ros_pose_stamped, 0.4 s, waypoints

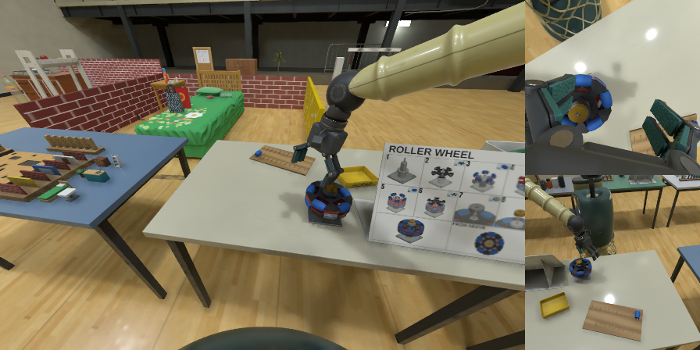R 574 -154 177, 2 19 -98, 83 55 12, 112. Base. Camera 138 -1 493, 80 -1 -60, -1 -100 0
pose: {position: {x: 0.5737, y: -0.1541, z: 0.1774}, orientation: {x: -0.466, y: -0.880, z: -0.087, w: 0.037}}
gripper: {position: 0.1119}
base: {forward: 0.0000, left: 0.0000, turn_left: 0.000}

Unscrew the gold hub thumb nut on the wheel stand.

pose: {position: {x: 0.5721, y: -0.2321, z: 0.1699}, orientation: {x: -0.549, y: -0.836, z: -0.002, w: 0.001}}
base: {forward: 0.0001, left: 0.0000, turn_left: 0.000}
